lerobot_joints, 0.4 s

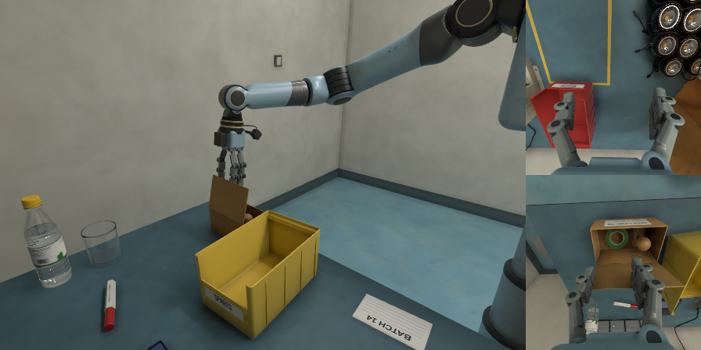R joints 13 62 66 64 -82 -22, 409 -684 160, 16 1 -99, 0 100 1, 56. L joints 51 0 61 0 -111 0, 615 241 214, 0 0 -100, 0 100 0, 104. Torso joints 512. Camera 879 -57 473, -65 -67 -36, -71 70 -2
{"right_j1.pos": 12.9, "right_j2.pos": 62.1, "right_j3.pos": 65.6, "right_j4.pos": 63.6, "right_j5.pos": -81.6, "right_j6.pos": -21.8, "right_grip.pos": 54, "left_j1.pos": 51.4, "left_j2.pos": 0.0, "left_j3.pos": 60.8, "left_j4.pos": -0.1, "left_j5.pos": -111.1, "left_j6.pos": -0.1, "left_grip.pos": 100, "t1.pos": 512.5}

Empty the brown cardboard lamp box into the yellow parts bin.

{"right_j1.pos": 25.4, "right_j2.pos": 55.5, "right_j3.pos": 57.8, "right_j4.pos": 51.6, "right_j5.pos": -89.0, "right_j6.pos": -25.7, "right_grip.pos": 54, "left_j1.pos": 51.4, "left_j2.pos": 0.0, "left_j3.pos": 60.7, "left_j4.pos": 0.0, "left_j5.pos": -111.1, "left_j6.pos": -0.1, "left_grip.pos": 100, "t1.pos": 512.5}
